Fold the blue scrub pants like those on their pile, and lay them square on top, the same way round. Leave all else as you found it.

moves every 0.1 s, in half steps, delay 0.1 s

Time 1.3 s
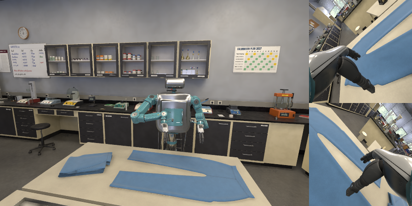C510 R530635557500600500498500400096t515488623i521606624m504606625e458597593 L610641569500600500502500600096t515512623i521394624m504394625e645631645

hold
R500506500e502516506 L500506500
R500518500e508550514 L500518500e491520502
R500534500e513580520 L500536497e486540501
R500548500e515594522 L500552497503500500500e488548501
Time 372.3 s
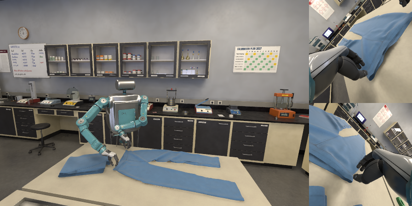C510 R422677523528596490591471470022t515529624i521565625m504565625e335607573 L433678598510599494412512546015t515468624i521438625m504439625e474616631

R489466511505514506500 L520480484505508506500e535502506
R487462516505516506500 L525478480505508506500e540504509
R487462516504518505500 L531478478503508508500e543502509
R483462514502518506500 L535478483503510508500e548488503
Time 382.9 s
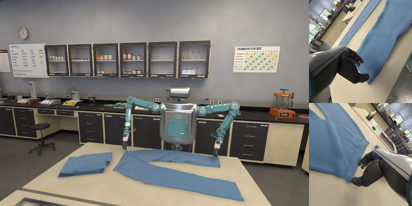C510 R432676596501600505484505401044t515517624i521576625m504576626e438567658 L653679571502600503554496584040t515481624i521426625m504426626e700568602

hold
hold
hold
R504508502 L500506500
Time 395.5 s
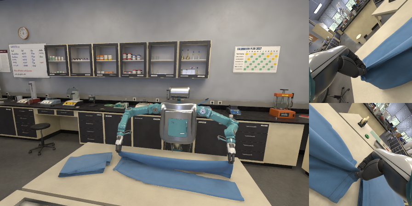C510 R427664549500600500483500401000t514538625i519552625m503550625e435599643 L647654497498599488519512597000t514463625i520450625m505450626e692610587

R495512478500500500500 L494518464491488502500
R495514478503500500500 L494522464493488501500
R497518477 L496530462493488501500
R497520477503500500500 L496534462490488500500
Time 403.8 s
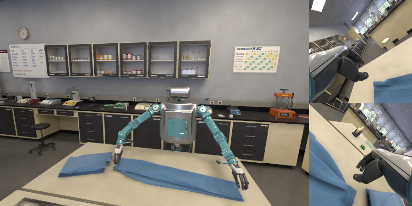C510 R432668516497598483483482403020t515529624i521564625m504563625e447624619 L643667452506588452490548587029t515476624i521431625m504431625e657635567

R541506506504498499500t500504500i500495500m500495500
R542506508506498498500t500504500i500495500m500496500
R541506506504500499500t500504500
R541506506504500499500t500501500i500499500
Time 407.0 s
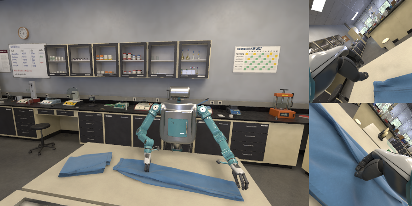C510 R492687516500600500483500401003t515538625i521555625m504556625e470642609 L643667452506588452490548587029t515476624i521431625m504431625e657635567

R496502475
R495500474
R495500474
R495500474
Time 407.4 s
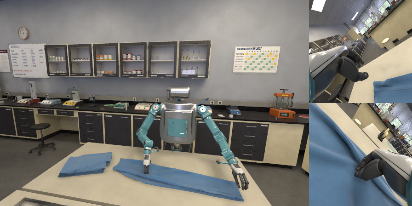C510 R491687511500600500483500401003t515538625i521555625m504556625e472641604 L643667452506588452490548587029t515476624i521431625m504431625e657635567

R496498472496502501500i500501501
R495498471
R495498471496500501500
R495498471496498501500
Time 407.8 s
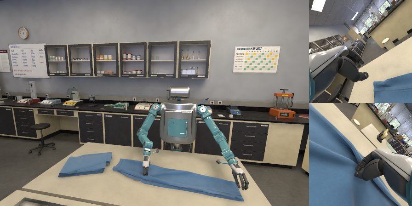C510 R490687505500600498483498402003t515538625i521555626m504556625e474640600 L643667452506588452490548587029t515476624i521431625m504431625e657635567

R495496474494500502500
R496492475493500501500i500502500
R497488477491500502500
R497480480488500501500
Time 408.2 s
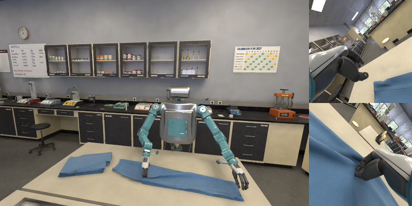C510 R489685500499600494483494402003t515538625i521555625m504556625e475639597 L643667452506588452490548587029t515476624i521431625m504431625e657635567

R496476482488500501500
R496470482488500501500
R497474487i500499500
hold
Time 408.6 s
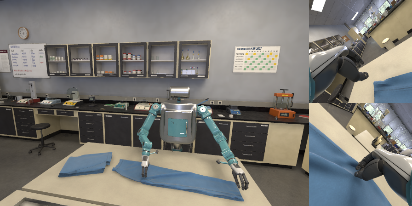C510 R488681496498599487483487402004t515538625i521557626m504556625e475639597 L643667452506588452490548587029t515476624i521431625m504431625e657635567

hold
R500500500
hold
R501498502498500501500t500498500i500502500m500502500 L498500501t500503500i500497500m500497500
R502490503498498501500t500492500i500508500m500508500 L494496505502506499500t500508500i500492500m500491500
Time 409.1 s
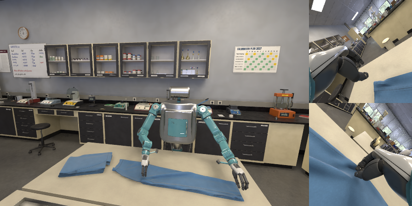C510 R488679495498599486483486402003t515538625i521556626m504556625e475638596 L643667452506588452490548587029t515476624i521431625m504431625e657635567

R502484506500494500500t500487500i500513500m500512500 L489492509503512498500t500510500i500490500m500490500
R504478505500492500500t500483500i500517500m500512500 L486488511502514496500
R505476506500490500500t500483500i500517500m500517500 L483488514503516495500
R506474508500488500500 L480488516505518496500
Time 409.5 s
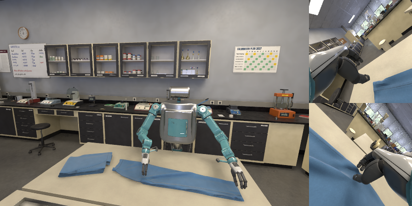C510 R489675496498599485489485402036t515521625i521573626m504570625e473638597 L640666455504588453500547588049t515485624i521421625m504421625e661633568

R507474509500488500500t500493500 L478486515505520496500
R510474510500488500500 L477486516505520496500
R512476509500488500500 L475488517505522493500
R516480510501484502500 L472488519505524493500
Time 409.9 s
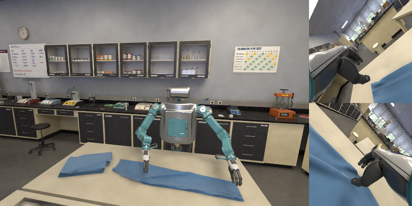C510 R491669498499599485497485401050t515515625i521579625m504579625e470636598 L635663458500590456515544589050t515486624i521421625m504421625e667629568

R520482512501478502500 L469486519506524495500
R526484513501474502500 L466486519506524495500
R532484515501474504500 L465490520507526492500
R536484517501474504500 L465490520507528492500
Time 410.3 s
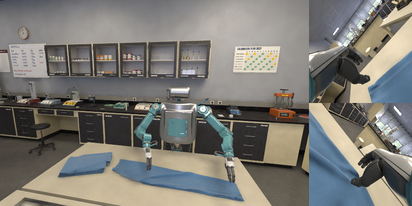C510 R495666501500599485512485402050t515514625i521579625m504579625e467635598 L629661462497591459530540587050t515486624i521421625m504421625e670625567

R542484518501474504500 L462490520506528495500
R548486518501472504500 L459490519506528495500
R552486518501472504500 L458492521508528494500
R554488516502472503500e497490487 L458492521507528492500
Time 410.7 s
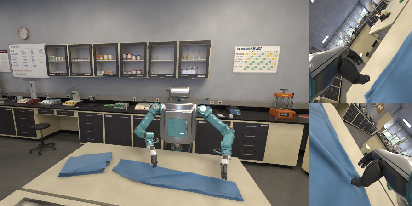C510 R506663505498599485534487407050t515514625i521579625m504579625e466633597 L619658467494594465552533579050t515486624i521421625m504421625e672619564

R556488517502472503500 L455494520507530492500
R555490515501472504500 L452496520507530492500
R557494514501470504500 L451498518507530492500
R554494511500470503500 L449500520505530493500
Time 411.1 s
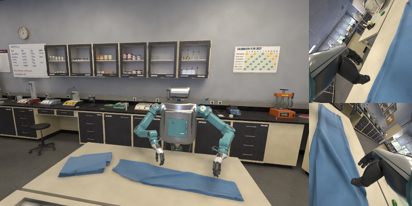C510 R518661508498599486553489416050t515514625i521579625m504579625e467631594 L610658471493595471569526567050t515486624i521421625m504421625e670616560

R551498510500472503500 L449500520502532493500
R550500509500474503500 L449502520502532493500
R549500507498474504500 L446502519502532493500
R548500506498474504500 L446504519501530492500
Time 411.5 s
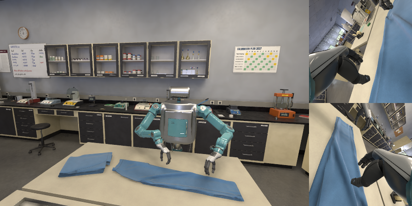C510 R528660510498599485569490429050t515514625i521579625m504579625e471631590 L599658476492596474584521550050t515486624i521421625m504421625e666616556

R546502507498474504500 L445504518499530493500e471494480
R546502507500476503500 L445506518499530493500
R545504505500476503500 L444506519501530494500
R544504504498478504500 L444508519502530493500
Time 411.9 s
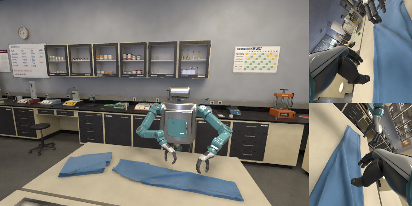C510 R538661511498599484581492442050t515514625i521579625m504579625e475630586 L587659480491597476594516530050t515486624i521421625m504421625e659615552

R544504504497478502500 L444506516502528493500
R544504504498478501500 L446508515499526493500
R540506502498478504500 L446510515499526493500
R538506503498480504500 L447510514501526494500
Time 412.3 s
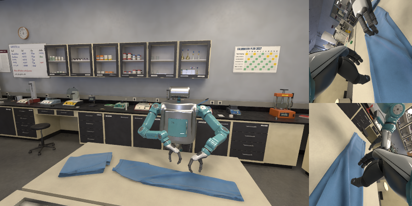C510 R547662512499598482590493456050t515514625i521579625m504579625e480629582 L575661483492597478599511510050t515486624i521421625m504421625e649615548

R537508501500482503500 L449508512501524494500
R536508500498482501500 L451510513501522494500
R533508500498482501500 L454510513501522494500
R531508501498484501500 L457510511501520494500
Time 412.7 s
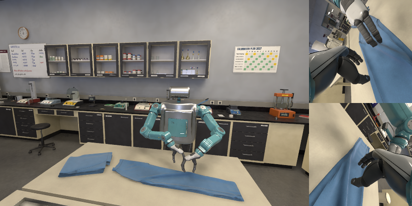C510 R555664512499598481595495469050t515514625i521579625m504579625e485628579 L565663486492598480600507493050t515486624i521421625m504421625e639615545

R528506501498486501500 L459510509499518496500
R526506500500486503500 L463508509500516497500
R523506500500488503500 L468506508500514497500
R514504499498494501500 L481504505500508497500
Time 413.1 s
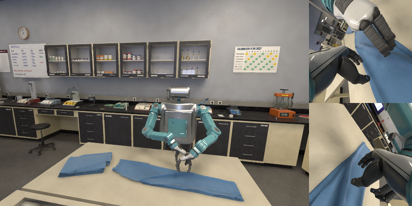C510 R560665512500598480598496479050t515514625i521579625m504579625e490627577 L557665488492598481598504481050t515486624i521421625m504421625e629614543

hold
L500500500
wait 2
B500498500
B500493500
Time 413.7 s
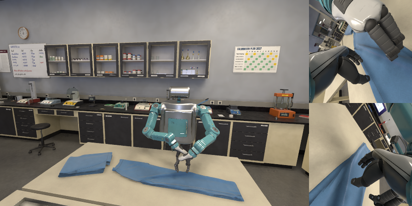C510 R561665512500598480598496479050t515514625i521579625m504579625e490627577 L556665488493598481598504480050t515486624i521421625m504421625e628614543

B499485501
B499477501
B499469501
B499462501
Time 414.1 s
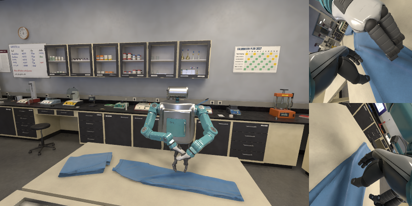C510 R556665513500598480598496479050t515514625i521579625m504579625e484627578 L551665489492598481598504480050t515486624i521421625m504421625e623614545

B499456501
B499450501
B499445502
B499441502
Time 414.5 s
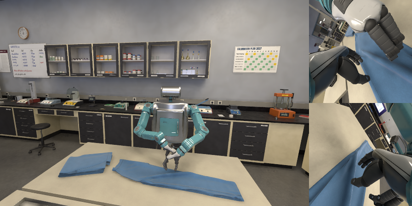C510 R534665518500598480598496480050t515514625i521579625m504579625e460627583 L530665494493598481598504481050t515486624i521421625m504421625e598614550

B499437502
B498434502
B498432502
B498431502
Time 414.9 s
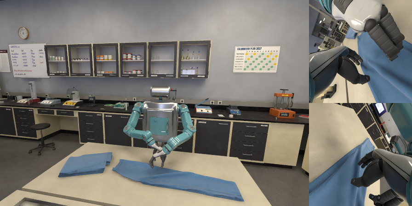C510 R511665522500598480598496480050t515514625i521579625m504579625e439627587 L507665499493598481598504481050t515486624i521421625m504421625e578614555

B498430503
R500502500 B499431503
B499432502
B498434502
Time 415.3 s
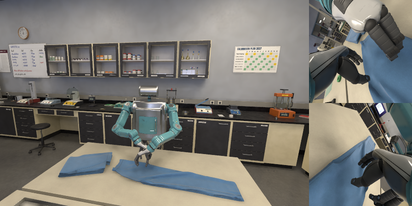C510 R478665529500598480598496481050t515514625i521579625m504579625e402627593 L474665506493598481598503482050t515486624i521421625m504421625e541614563

B498438502
B499442502
B499447501
B499452501
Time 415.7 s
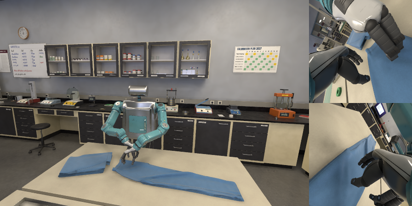C510 R452665535500598480598496482050t515514625i521579625m504579625e377627598 L448665511493598481598503483050t515486624i521421625m504421625e516614568

B499458501
B499465502
B499472501
B499479501
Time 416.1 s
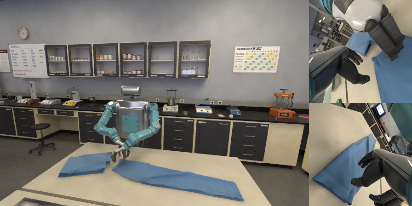C510 R435665538501598480598496482050t515514625i521579625m504579625e361627601 L431665514493598481598503483050t515486624i521421625m504421625e500614572

B500487500
B500494500
hold
hold
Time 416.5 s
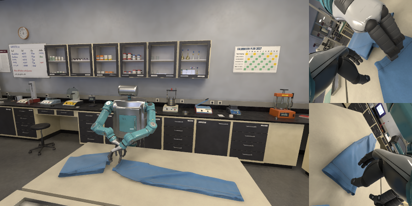C510 R430665539501598480598496482050t515514625i521579625m504579625e357627601 L426665515493598481598503483050t515486624i521421625m504421625e497614572

hold
hold
R497504500 L498504504
R496508501498500501500 L499510508501500502500
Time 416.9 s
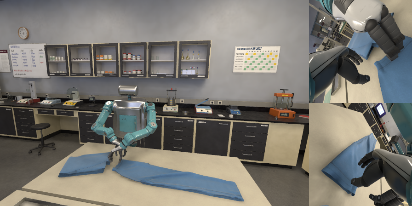C510 R430665539500598480598496482050t515514625i521579625m504579625e358627601 L427665515493598481598504483050t515486624i521421625m504421625e497614572

R496514501498500504500 L497514512
R496516501 L496514514503500500500
R496516501498500504500 L496516514503500500500
R494518502498500504500 L496520514504500502500
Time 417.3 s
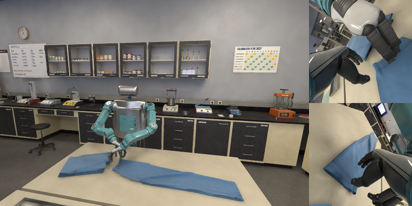C510 R429668539499598479598497482050t515514625i521579625m504579625e357628602 L426668517493598482598504483050t515486624i521421625m504421625e498616573

R494522502498500504500 L497522512
R494524502498500504500 L497524512502502503500
R496526501498500504500 L497524512502502503500
R496526501498500504500 L497526512504500502500
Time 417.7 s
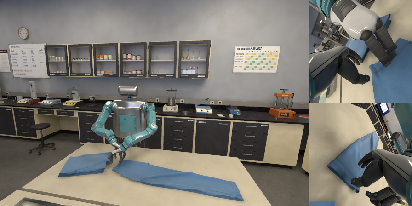C510 R428672539496597478598500482050t515514625i521579625m504579625e357629603 L425672520491598484598506483050t515486624i521421625m504421625e497618575

R497526502497500505500 L497528512
R498526501497500505500 L497528510503500500500
R498528501498500504500 L498528507
R497528500 L498528507502500503500
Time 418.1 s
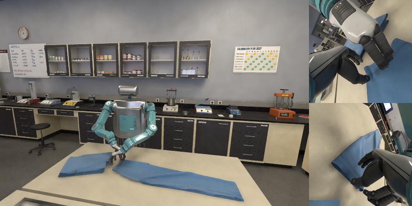C510 R427678539492597476598503482050t515514625i521579625m504579625e358631604 L424678523490599486598507483050t515486624i521421625m504421625e496622576

R497528500498500501500 L498528507
R499526498497500502500 L499526506501500502500
R499524498 L498526504503502500500
R499524498 L500524503
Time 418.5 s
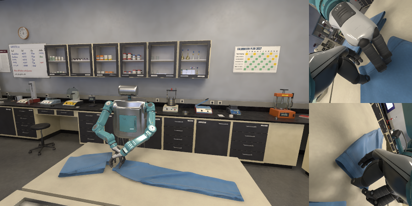C510 R427684539491596474598505482050t515514625i521579625m504579625e359633605 L424684524489599488598509483050t515486624i521421625m504421625e494624578

R499522498500500503500 L500522503501500502500
R500518500 L501518502
L501512502
R497512500 L500512500
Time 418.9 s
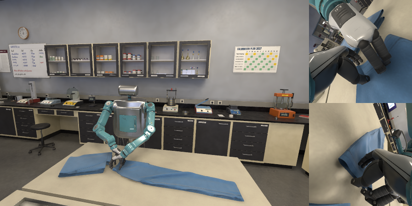C510 R427687539490596474598505482050t515514625i521578625m504579625e360633606 L424687525488599489598510483050t514486624i521421625m504421625e492624578

Lt502500500
hold
Ri501502501 Lt502499500
R496512501500500500500i501503501 L500512500502500499500
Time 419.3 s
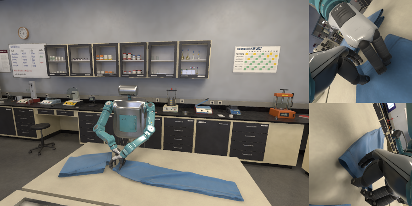C510 R427687539491596474598505482049t515514625i521578625m504579625e360633606 L424687524489599488598509483050t514486624i521421625m504421625e492624578

R494512499499500493500 L500512500499500493500t502499501
R494512499499500488500 L500512500499500488500
R494510499499500488500i501504500 L498510501499500486500t502499501
R496508501498500491500 L498510501500500490500t502499501
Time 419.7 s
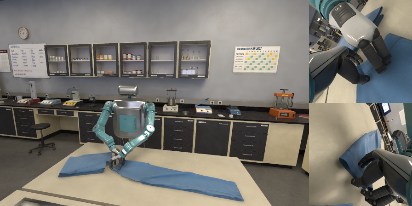C510 R427687539497596472598498482050t515514625i521578626m504579625e359634607 L424688524495599487598502483050t515485624i521421625m504421625e491623578

R497508500
L503506500502500499500
R500506500501500502500 Lt502499500
hold
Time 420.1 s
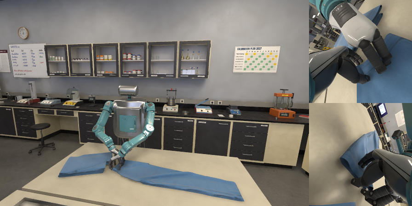C510 R426688539500596471598494482050t515514625i521580625m504579625e357635609 L424688524499599487598498483049t515485625i521421625m504421625e490622577

Rt501503500i500499500m500497500 Lt501497500i500503500m500503500
R502506499t501505500i500495500m500495500 Lt501495500i500505500m500505500
Rm500495500 L506506501t500495500i500505500m500505500
R502506499t500505500i500495500m500495500 Lt500494500i500505500m500505500
R502506499t500505500i500495500m500495500 L506506501500500503500i500505500m500505500
